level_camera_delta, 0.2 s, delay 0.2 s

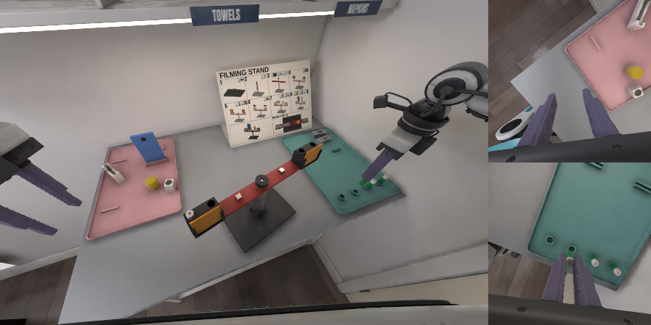R 371 379 296, 0 100 1, 82 0 58, 13. L -352 295 133, 0 100 0, 14 0 99, 45. Base. Head -3 48. Camera 1352, 0 74 67, 100 0 0

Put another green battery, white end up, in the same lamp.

R478443496500500500495 L500500500 B500500500
